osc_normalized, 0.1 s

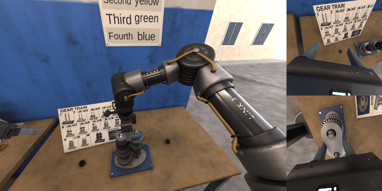R 479 -6 1030, 0 0 -100, 100 -1 0, 50. L 514 410 1116, 59 -27 -77, -41 -91 0, 88. Base. Head -11 30. Camera 139 -18 1448, 85 -17 -50, -20 -98 0

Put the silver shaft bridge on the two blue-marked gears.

[0.000, 0.000, 0.000, 0.000, 0.000, 0.000, -0.17, 0.000, 0.000, 0.000, 0.000, 0.000, 0.000, -0.61, 0.000, 0.000, 0.000, 0.000, 0.000]
